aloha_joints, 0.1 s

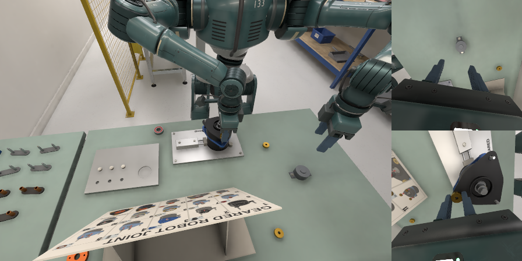R joints 105 17 -117 99 -78 67 164, 432 -41 128, 1 -1 -100, -100 -3 -1, 24. L joints 105 45 -109 95 -80 82 -60, 490 234 187, -1 1 -100, 95 -30 -1, 58. Torso joints 457. Base. Camera 825 -118 605, -65 -3 -76, -4 100 -1
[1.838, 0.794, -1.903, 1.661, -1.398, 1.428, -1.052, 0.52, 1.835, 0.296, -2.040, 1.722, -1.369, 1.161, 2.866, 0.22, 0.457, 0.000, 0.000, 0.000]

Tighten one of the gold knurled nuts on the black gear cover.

[1.838, 0.794, -1.903, 1.661, -1.398, 1.428, -1.052, 0.52, 1.835, 0.296, -2.040, 1.721, -1.369, 1.161, 2.870, 0.31, 0.457, 0.000, 0.000, 0.000]
